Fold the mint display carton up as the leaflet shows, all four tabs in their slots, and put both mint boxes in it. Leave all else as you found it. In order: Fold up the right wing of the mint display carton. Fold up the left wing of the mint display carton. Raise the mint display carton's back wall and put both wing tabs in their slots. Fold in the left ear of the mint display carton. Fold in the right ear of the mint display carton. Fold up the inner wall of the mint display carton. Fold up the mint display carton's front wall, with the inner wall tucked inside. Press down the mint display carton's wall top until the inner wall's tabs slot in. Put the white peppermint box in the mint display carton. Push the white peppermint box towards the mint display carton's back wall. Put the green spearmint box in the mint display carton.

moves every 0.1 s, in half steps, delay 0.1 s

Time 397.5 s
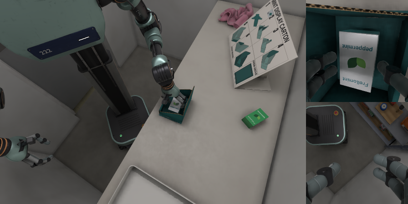C563 R377654273522597509537500407049t500466645i512533646m488532646e314627322 L514685338529594485414533539058t500538645i512463646m488463647e481632424

L506500502494500487500t500495500i500505500m500505500
L509502499496500490500i500505500m500505500
L510504497497500490500t500500501i500505500m500505500
L510504497497500492500t500502500i500505500m500505500
L510502496496500494500i500505500m500505500
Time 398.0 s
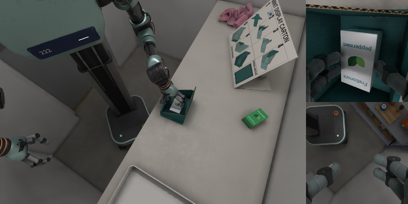C563 R377654273522597509537500407049t500466645i512533646m488532646e314627322 L516685337538591482418542538050t500536646i512469647m488468647e475633425

L510500497498500495500i500505500m500505500
L510500497i500505500m500505500
L507500499t500497500i500501500m500501500
L504500500498500499500t500493499i500503499m500503499
Lt500494499i500501499m500502499
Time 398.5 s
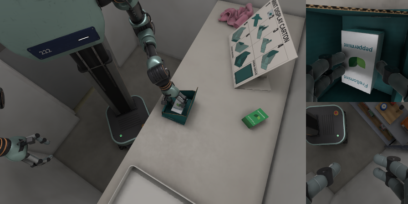C563 R377654273522597509537500407049t500466645i512533646m488532646e314627322 L518686336541589481419545537045t500537645i512474646m488474647e475633424

Lt500493499i500503499m500504499
Li500503500
Lt500496500i500503500m500503500
Lt500496500i500503500m500503500
Lt500496500i500503500m500503500
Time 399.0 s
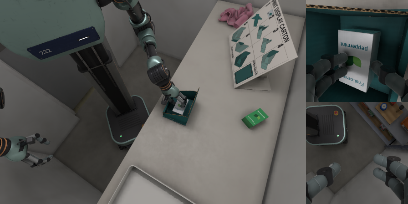C563 R376654273522597509537500407049t500466645i512533646m488532646e314627322 L519686336541589480419545537034t500529645i512479646m488479646e475633425

Lt500496500i500503500m500503500
Lt500496500i500503500m500503500
Li500503500m500503500
Lt500498501i500495501m500495501
hold
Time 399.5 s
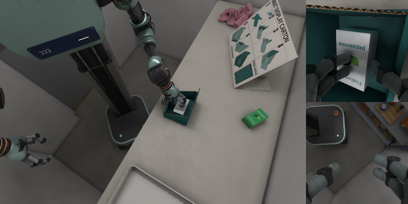C563 R377654273522597509537500407049t500466645i512533646m488532646e314627322 L519686336541589480419545537027t500526645i512482646m488482646e475633425

L499498502t500501501i500503501m500503501
L490492504503500503500t500498499i500503500m500503500
L480486507503500508500t500494498i500506499m500506499
L480486507503500510500t500491498i500505498m500506498
L486492509504500510500t500498500i500503500m500503500
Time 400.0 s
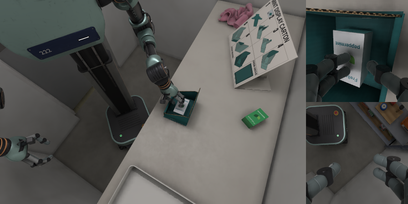C563 R377654273522597509537500407049t500466645i512533646m488532646e314627322 L516684337538591482417542538022t500522645i512483646m488483646e475633425

L491496507503500508500t500498501i500503501m500503501
L494500504502502505500t500498501i500502501m500503501
L493502506505500509500t500497501i500504501m500504501
L493504506509500516500t500496500i500505500m500505500
L495508502511500526500t500496500i500505500m500506500
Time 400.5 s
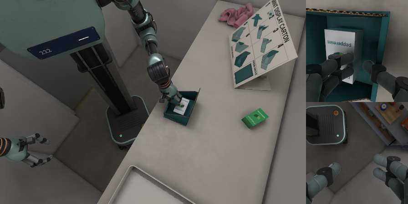C563 R376654273522597509537500407049t500466645i512533646m488532646e314627322 L513684338530594486414533540012t500517645i512487647m488488647e478633424

L497510501513500531500t500495500i500506500m500506500
L499512504515500532500t500496501i500505500m500505500
L500512504514500529500t500504501i500492500m500492500
L499506502508500518500t500512501i500484500m500487499
Lt500515501i500481501m500483500
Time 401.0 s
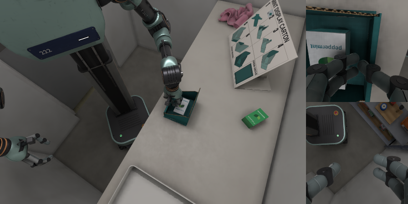C563 R377654273522597509537500407049t500466645i512533646m488532646e314627322 L512686339504600498410505542000t500510644i512493645m488493646e496630419

Lt500514501i500484500
Lt500512502i500490500m500496501
Lt500511502i500490501
Lm500501500
Lt500510503i500491503m500501500
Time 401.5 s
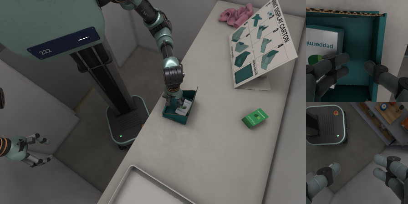C563 R376654273522597509537500407049t500466645i512533646m488532646e314627322 L512686338503600498409503542022t500519644i512480644m488480647e497630418

hold
hold
Lt500509503i500492504
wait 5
L497498501503494503500t500498501i500502501m500505500
L497492497504490506500t500496500i500504500
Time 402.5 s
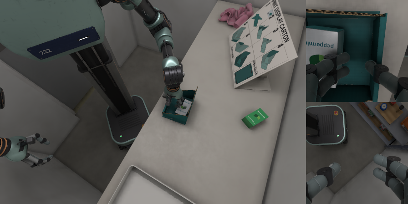C563 R377654273522597509537500407049t500466645i512533646m488532646e314627322 L512686338503600498409503542023t500521645i512481647m488481647e497630418

L492496482502494505500t500495500i500505500m500505500
L485504468t500494500i500506500m500504500
L485508473t500496499i500503499m500502499
L490510483t500497500i500502500m500501500
L494510493m500501500
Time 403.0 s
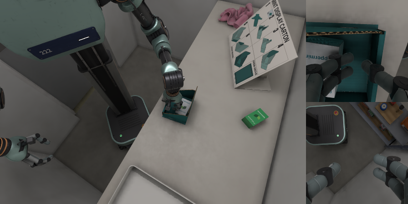C563 R377654273522597509537500407049t500466645i512533646m488532646e314627322 L509687333500600500408500539010t500515646i512488647m488487647e492635411

L500508500t500505500i500493501m500495500
Lt500507500i500489501m500492500
Li500487501m500491501
Lt500506500i500487501m500490501
Lt500506501i500489501m500492501
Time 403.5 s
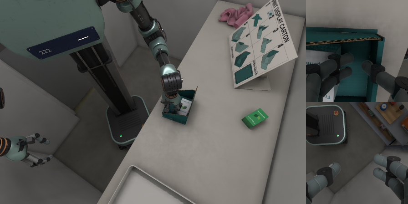C563 R376654273522597509537500407049t500466645i512533646m488532646e314627322 L509688332500600499408501539015t500516644i512484646m488483646e490636409

Lt500507501i500491501m500493501
L500504504t500507502i500493502
Lt500508502
Lt500509503
Lt500510503
Lt500511503m500494502
Lt500503503i500499502m500499502
Lt500499502i500502501m500502501
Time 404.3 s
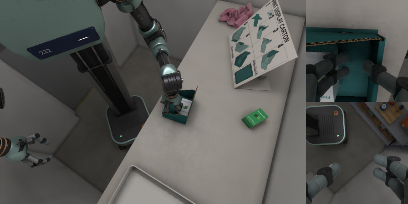C563 R376654273522597509537500407049t500466645i512533646m488532646e314627322 L509688332500600499408501539019t500517644i512480646m488481646e490636409

Li500504500m500504500
Lt500499499i500502499m500502499
Lt500495498i500505499m500505499
Lt500491497i500507498m500506498
Lt500490497i500508498m500507498
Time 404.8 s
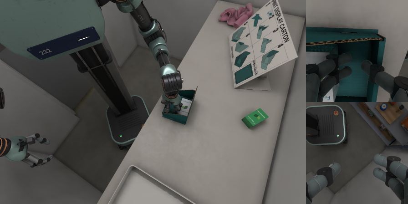C563 R377654273522597509537500407049t500466645i512533646m488532646e314627322 L509688332500600499408500539008t500512644i512486646m488487646e489636409

hold
L499496502t500506503i500497502m500496502
L499482502t500508503i500496502m500497502
L499466502m500497502
L501446503
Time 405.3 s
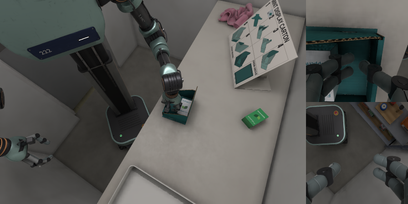C563 R377654273522597509537500407049t500466645i512533646m488532646e314627322 L509686332500600499408500539008t500512645i512487646m488487646e490636409

L503430497t500505500i500496500m500496500
L507424473491506501500
L509422445481516503500t500504500i500496500m500496500
L510424437477522504500t500506500i500494500m500494500
L514424439477522504500t500504500m500496500
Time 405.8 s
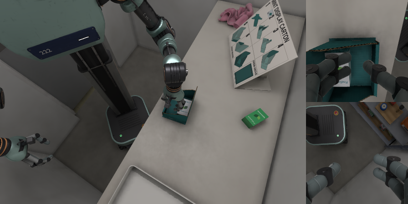C563 R377654273522597509537500407049t500466645i512533646m488532646e314627322 L510667324498600490411503546018t500518645i512483646m488483647e501633405

L524428434475526507500t500511500i500489500m500489500
L538442431476528512500t500504500i500496500m500496500
L562472436480520518500t500510500i500490500m500489500
L582502446484510519500t500504500i500496500m500496500
L593520462484498517500t500511500i500489500m500489500
